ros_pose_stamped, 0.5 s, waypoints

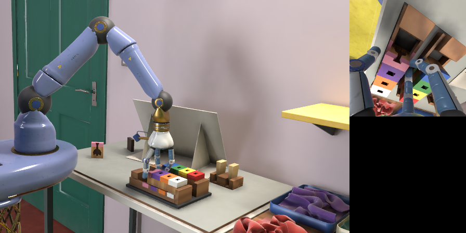R 369 -314 86, -1 -3 -100, 100 0 -1, 48, tips 0 -71 146, 10 7 148, -9 8 147. Base. Camera -636 -1270 574, 73 65 -20, 67 -74 6
pose: {position: {x: 0.3689, y: -0.3137, z: 0.0865}, orientation: {x: 0.709, y: 0.705, z: -0.015, w: 0.008}}
gripper: {position: 0.0480}
thumb: {thumb_x: 0.0000, thumb_y: -0.0715, thumb_z: 0.1465}
index: {index_x: 0.0102, index_y: 0.0073, index_z: 0.1480}
middle: {middle_x: -0.0091, middle_y: 0.0078, middle_z: 0.1472}
base: {forward: 0.0000, left: 0.0000, turn_left: 0.000}

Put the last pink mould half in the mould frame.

pose: {position: {x: 0.3719, y: -0.3137, z: 0.0933}, orientation: {x: 0.709, y: 0.705, z: -0.015, w: 0.008}}
gripper: {position: 0.0493}
thumb: {thumb_x: 0.0000, thumb_y: -0.0745, thumb_z: 0.1464}
index: {index_x: 0.0100, index_y: 0.0072, index_z: 0.1483}
middle: {middle_x: -0.0087, middle_y: 0.0077, middle_z: 0.1471}
base: {forward: 0.0000, left: 0.0002, turn_left: 0.000}
